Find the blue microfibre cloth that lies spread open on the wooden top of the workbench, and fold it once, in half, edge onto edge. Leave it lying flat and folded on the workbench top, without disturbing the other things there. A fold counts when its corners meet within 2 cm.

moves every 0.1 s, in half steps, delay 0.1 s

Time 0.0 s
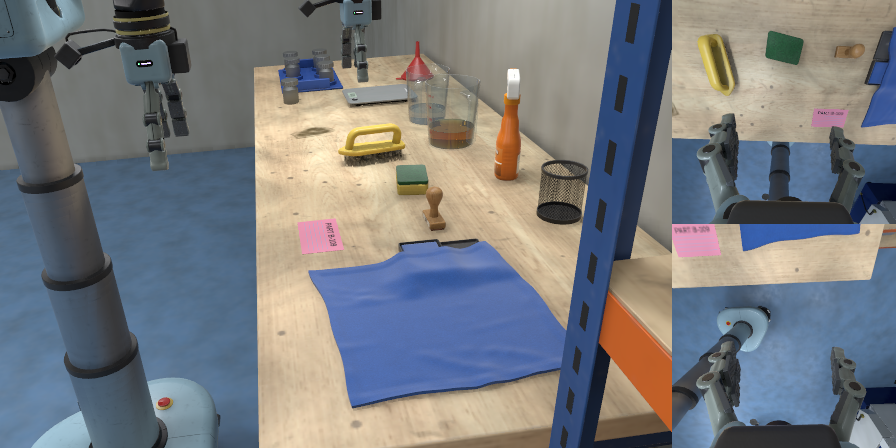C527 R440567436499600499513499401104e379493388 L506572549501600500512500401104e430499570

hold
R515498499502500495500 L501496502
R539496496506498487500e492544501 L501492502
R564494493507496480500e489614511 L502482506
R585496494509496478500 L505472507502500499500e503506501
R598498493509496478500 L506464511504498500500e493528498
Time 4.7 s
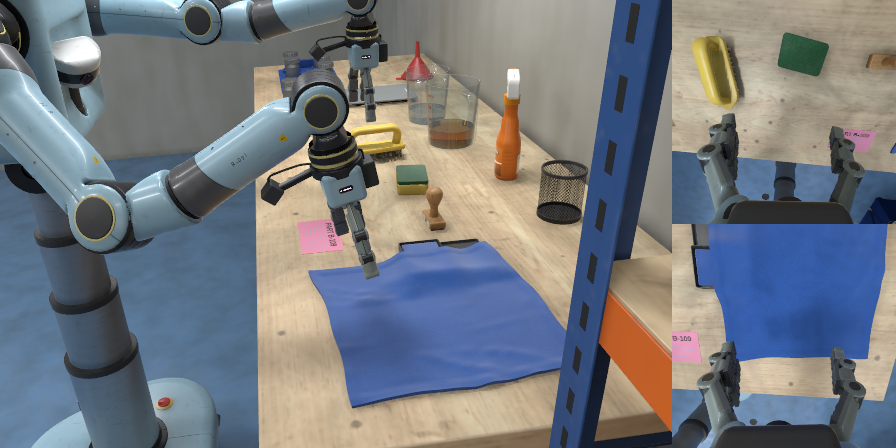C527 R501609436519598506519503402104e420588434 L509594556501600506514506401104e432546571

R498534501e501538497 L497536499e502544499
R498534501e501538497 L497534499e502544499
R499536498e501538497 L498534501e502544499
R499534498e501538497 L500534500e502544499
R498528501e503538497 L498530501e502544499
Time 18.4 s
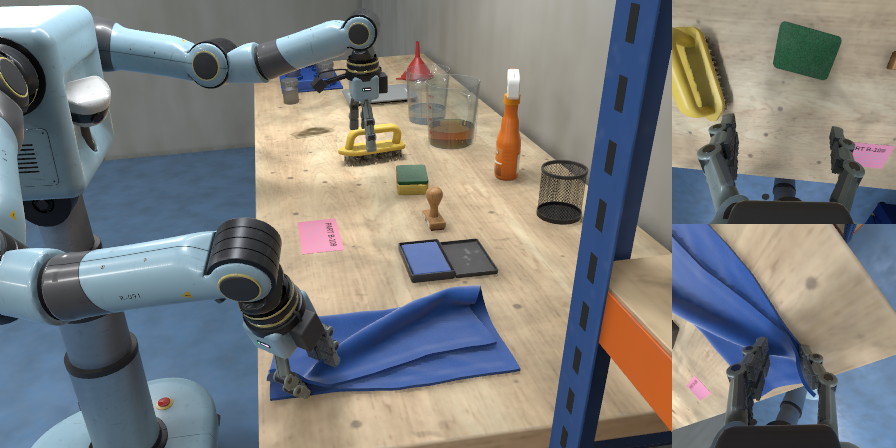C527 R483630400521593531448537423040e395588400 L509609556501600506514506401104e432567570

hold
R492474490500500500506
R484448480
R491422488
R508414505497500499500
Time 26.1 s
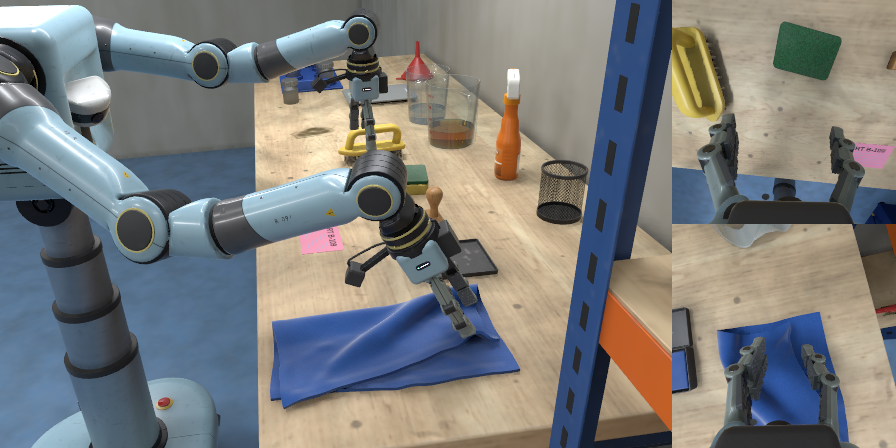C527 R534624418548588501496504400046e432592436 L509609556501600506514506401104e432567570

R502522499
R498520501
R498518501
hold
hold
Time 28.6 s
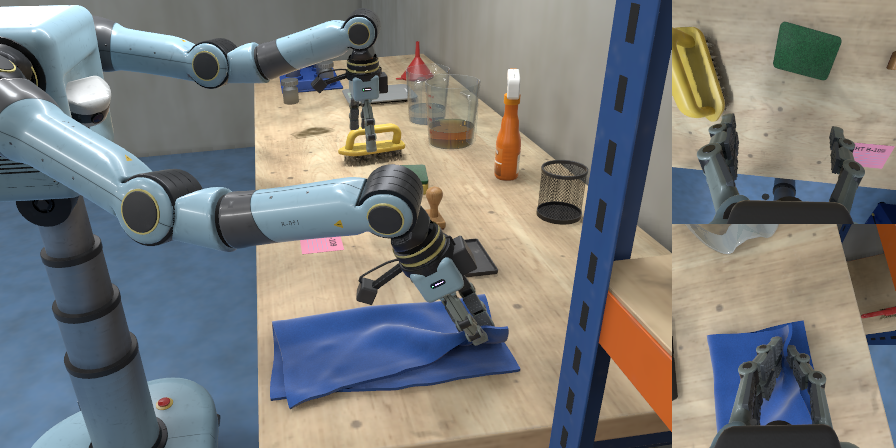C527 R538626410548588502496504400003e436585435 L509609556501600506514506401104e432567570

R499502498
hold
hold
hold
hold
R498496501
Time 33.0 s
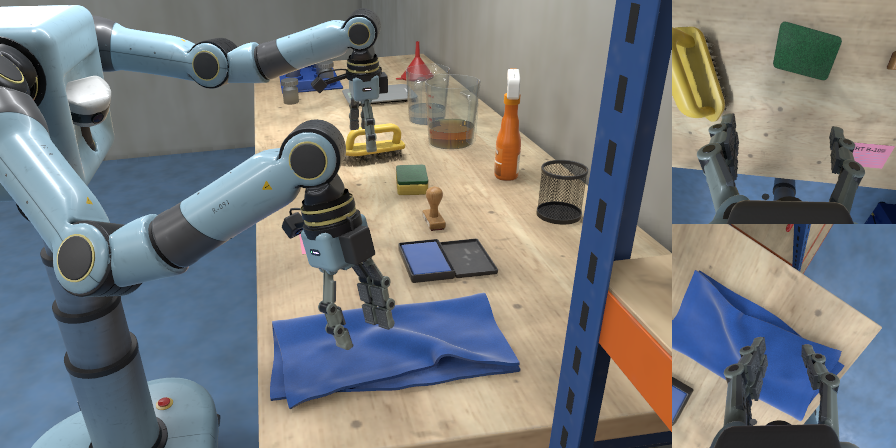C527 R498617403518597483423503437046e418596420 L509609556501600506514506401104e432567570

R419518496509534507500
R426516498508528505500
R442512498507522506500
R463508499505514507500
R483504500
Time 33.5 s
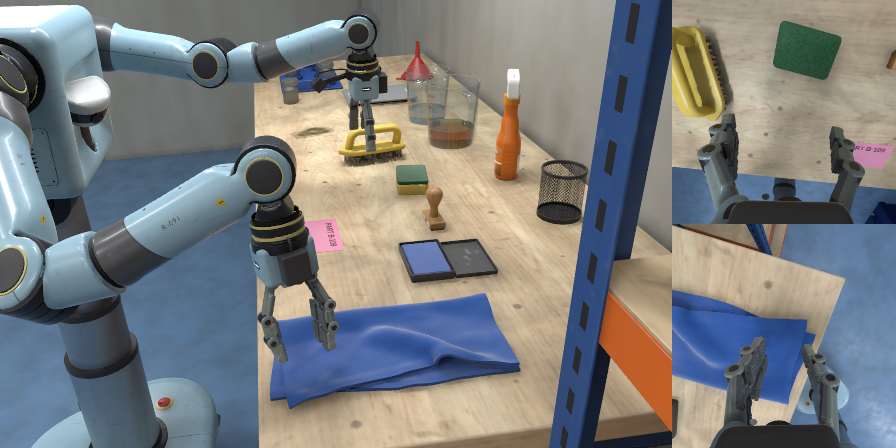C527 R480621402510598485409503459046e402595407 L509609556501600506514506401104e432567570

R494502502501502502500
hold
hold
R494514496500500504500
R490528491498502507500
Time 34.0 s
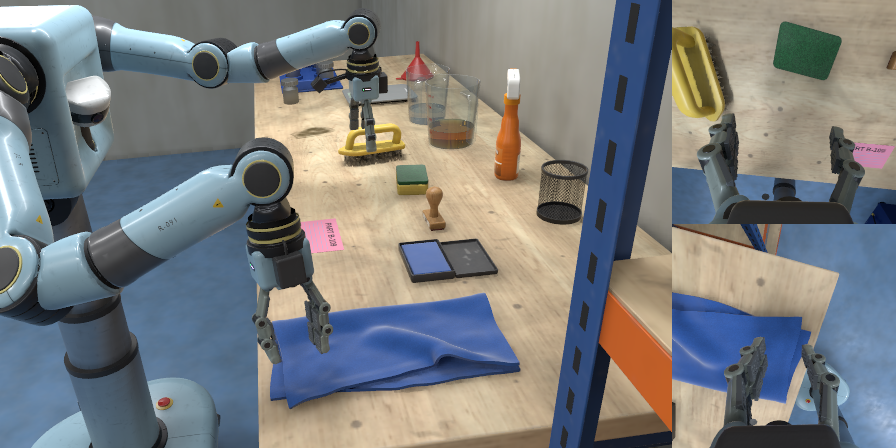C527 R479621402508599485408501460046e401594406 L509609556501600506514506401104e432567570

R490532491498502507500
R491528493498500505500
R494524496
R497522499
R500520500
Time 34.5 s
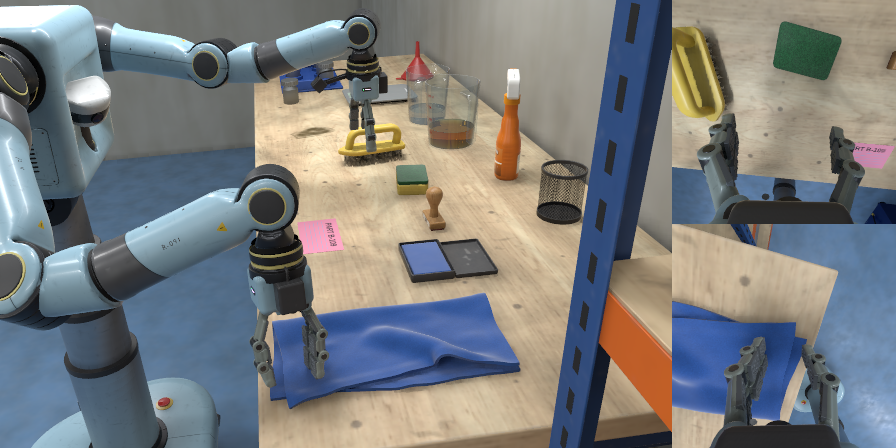C527 R477629400503599484408496461046e400597408 L509609556501600506514506401104e432567570

R501516502
R498510501
R498508501
hold
hold
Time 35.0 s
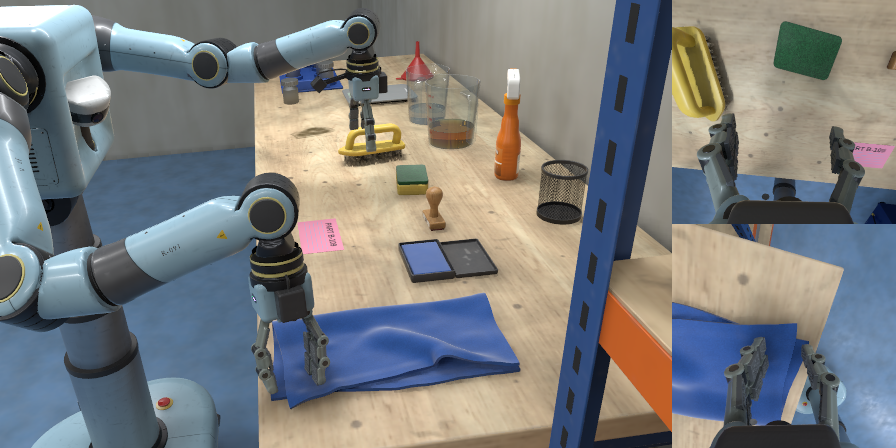C527 R477631400504599484408497461046e399598408 L509609556501600506514506401104e432567570

R506504504501500502460
R516504509501500502460
R521504509499500503460
R518502508498500501490
R510502505498500501490
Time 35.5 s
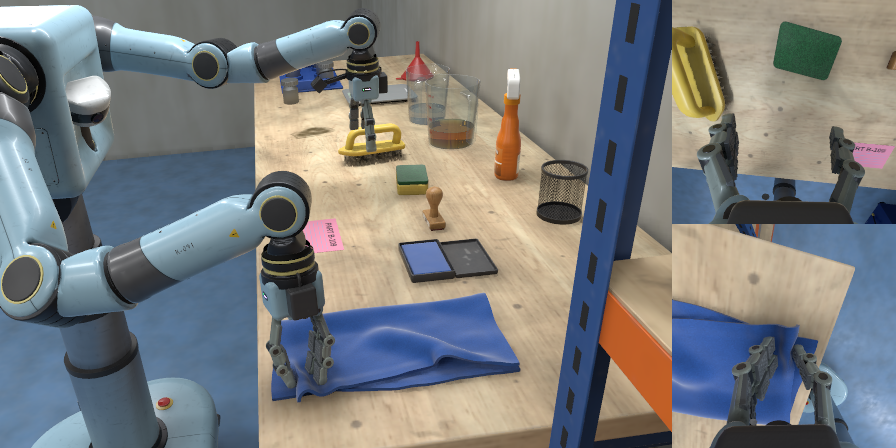C527 R481632401503599484408497461016e403600411 L509609556501600506514506401104e432567570

R503502503500500500491
R501502502500500500490
R498502501498500501491
R497502499498500501492
R498502501500500500493
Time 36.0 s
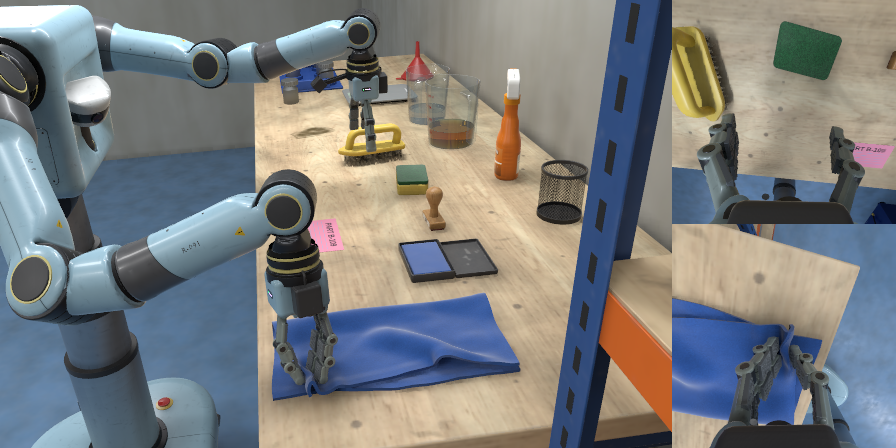C527 R482632402503599484408497461010e405601413 L509609556501600506514506401104e432567570

hold
hold
hold
R495490504500498500500
R492474512500498496500
R487464522504498492500
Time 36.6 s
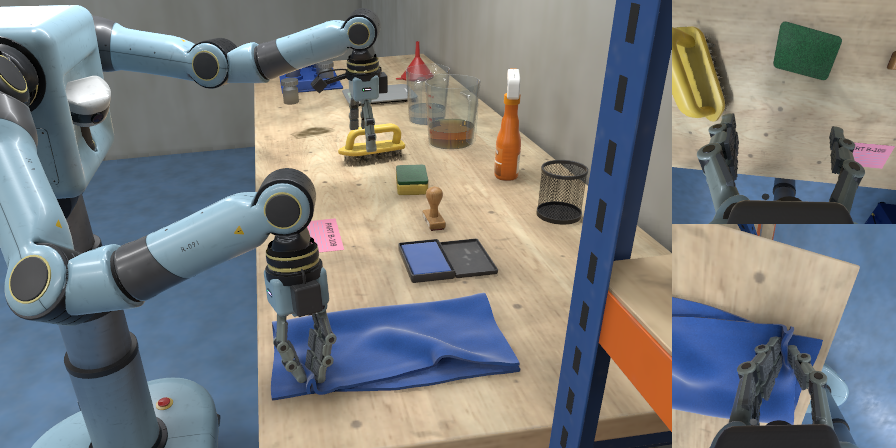C527 R481631402504599484408497461007e404600413 L509609556501600506514506401104e432567570

R484464532504498492500
R481488522501500497500
R479512508500502504500
R485522495500502506500
R492518490500500504500
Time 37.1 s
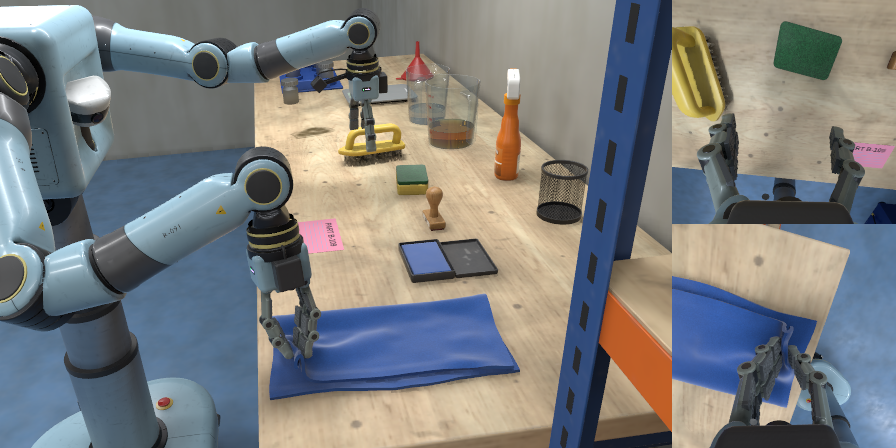C527 R477626408507599485408501461007e399598408 L509609556501600506514506401104e432567570

R495510493499500503500
hold
hold
hold
R506498493
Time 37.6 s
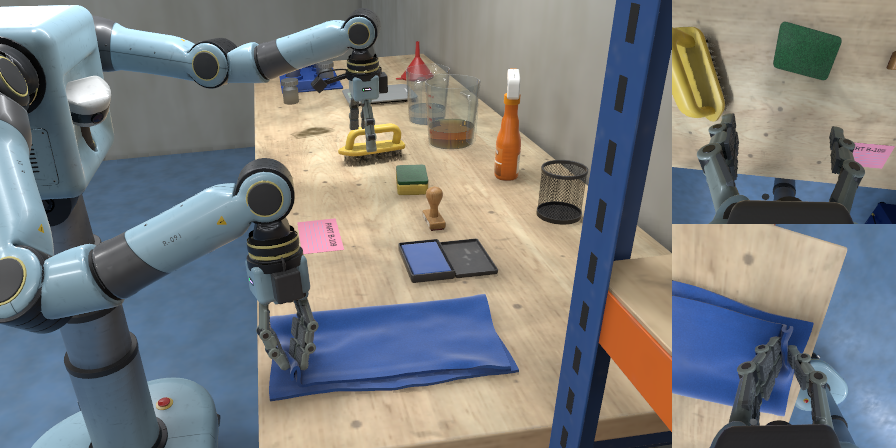C527 R476629406505599484408498461007e399599408 L509609556501600506514506401104e432567570

R510498488
R507500491
hold
hold
hold
R499498498500500500529
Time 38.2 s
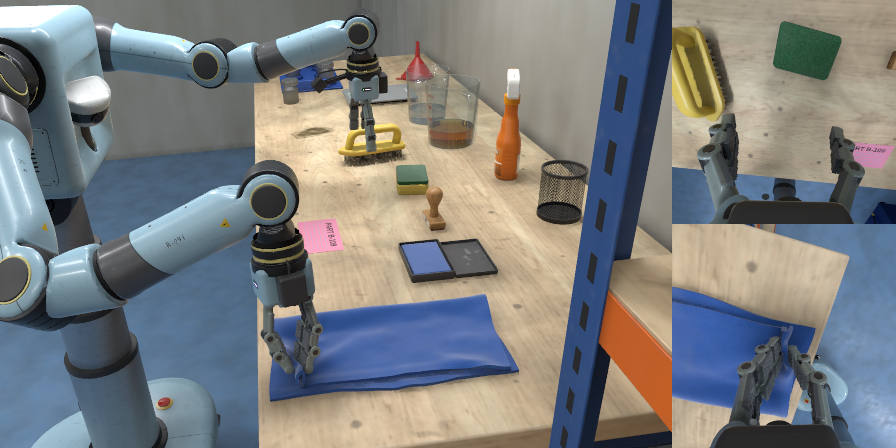C527 R478629404505599485408498461007e400599409 L509609556501600506514506401104e432567570

hold
hold
hold
hold
R498500501
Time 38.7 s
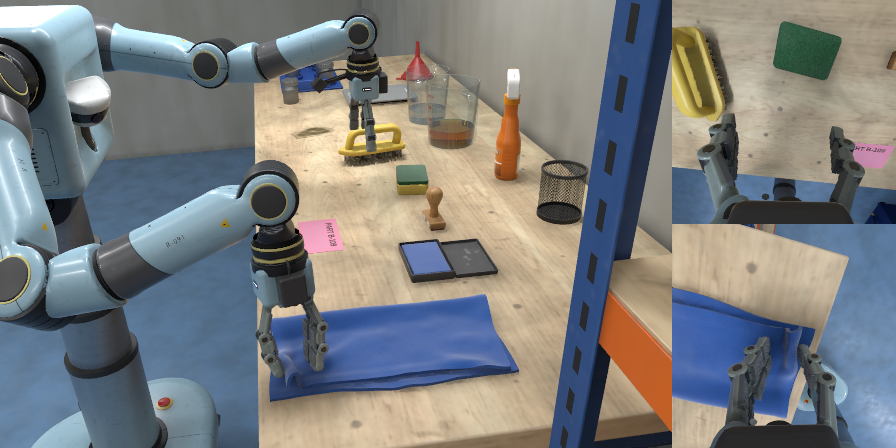C527 R478629404505599485408498461036e400599409 L509609556501600506514506401104e432567570

hold
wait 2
R482490492
R465476485
R463448492
R469422507
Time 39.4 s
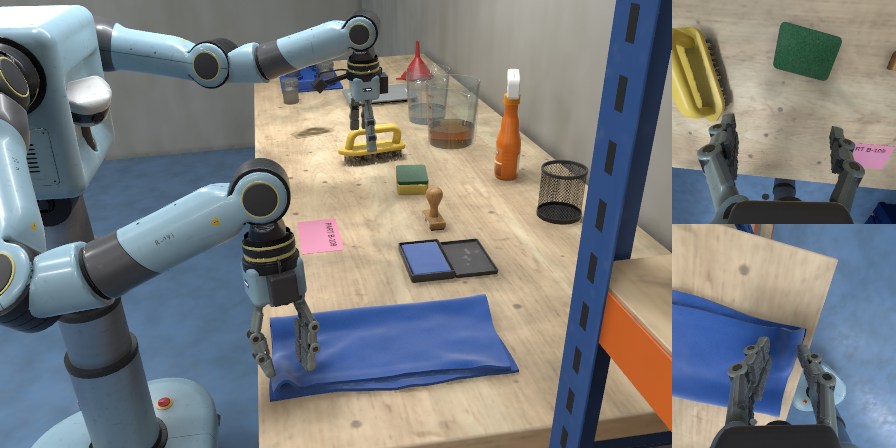C527 R474627403505599484408498461036e396595404 L509609556501600506514506401104e432567570

R467416525502500499500
R462420540501500497500
R452428550502500499500
R448438554
R449452551507500506500
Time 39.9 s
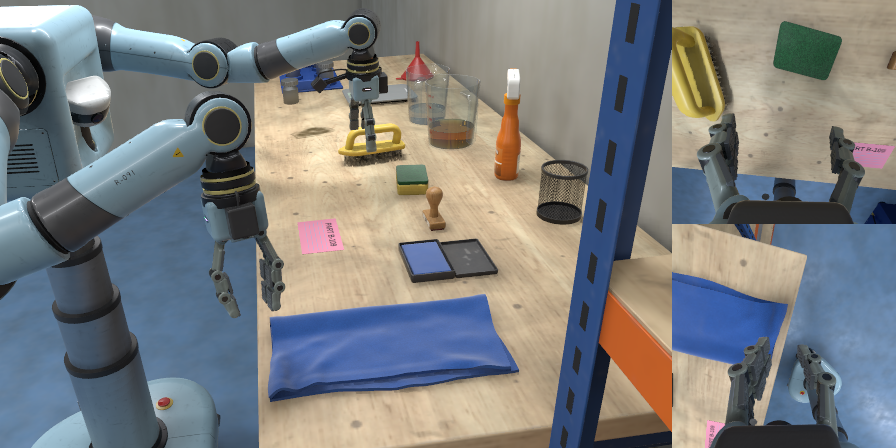C527 R464606410507599484408500461036e391578394 L509609556501600506514506401104e432567570

R456464547512500508500
R469478531516500509500
R481488518515500507500
R490494508510500505500
R497496503
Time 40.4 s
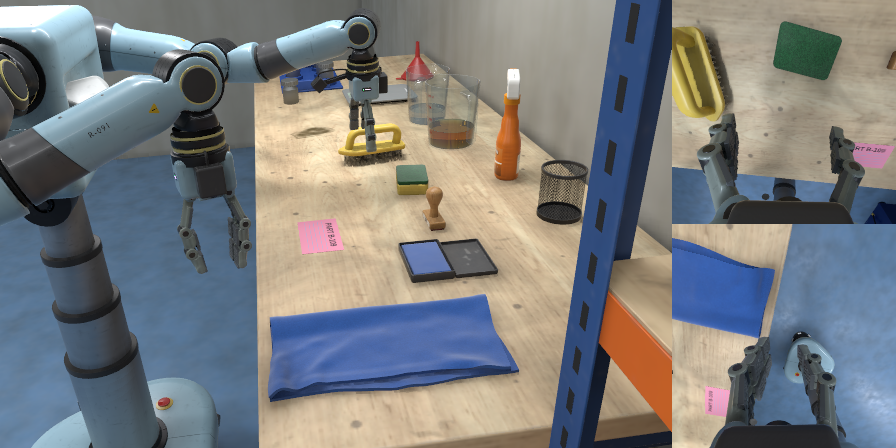C527 R455598420502600493408499461036e386563389 L509609556501600506514506401104e432567570

hold
hold
hold
hold
hold
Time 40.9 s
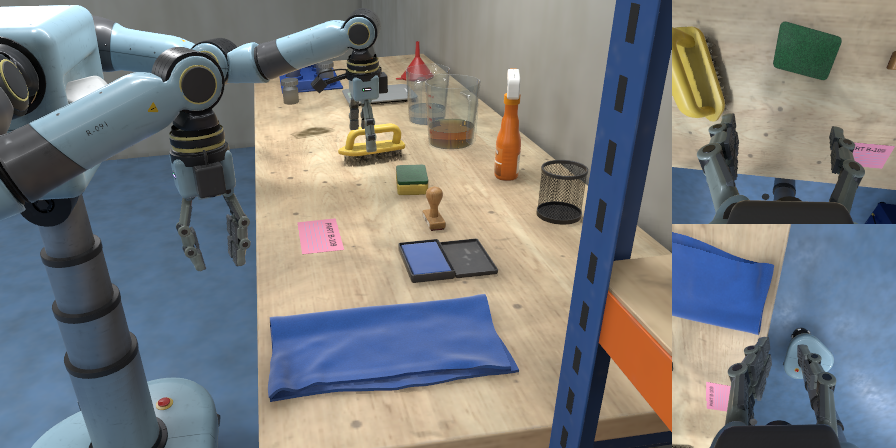C527 R454598421501600495408499461036e386563389 L509609556501600506514506401104e432567570

hold
hold
hold
hold
hold
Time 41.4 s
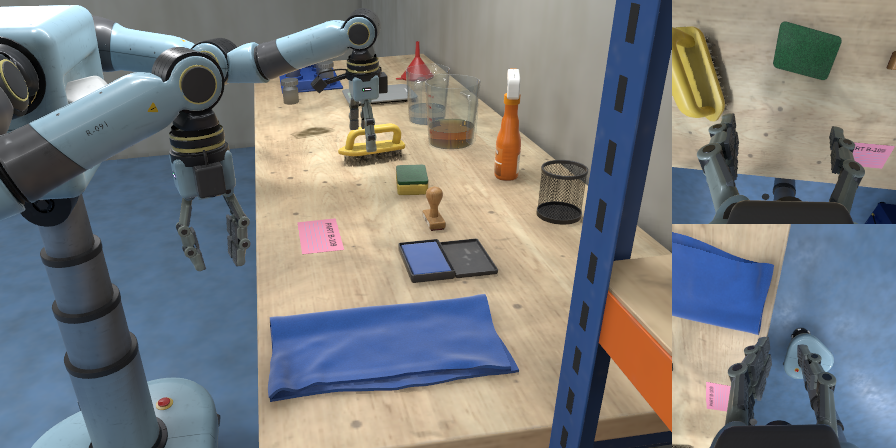C527 R454598421501600495408499461036e386563389 L509609556501600506514506401104e432567570

done
